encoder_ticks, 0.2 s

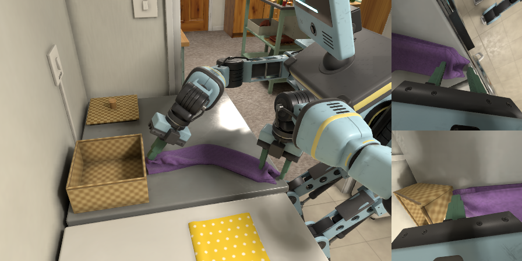R joints 127 -4 -82 56 -123 77 -34, 720 58 22, 58 5 -81, -81 -8 -59, 0. L joints 147 52 -95 133 104 -85 126, 397 183 24, 7 -7 -99, -71 69 -10, 50. Torso joints 256. Base. Camera 720 745 558, -15 -82 -55, -98 18 1
3495,2006,1120,2688,644,2921,1662,0,3721,2641,972,3563,3232,1079,3486,50,256,0,0,2048

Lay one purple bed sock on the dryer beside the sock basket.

3492,2004,1119,2683,643,2918,1660,13,3709,2641,966,3566,3216,1086,3488,50,256,0,0,2048
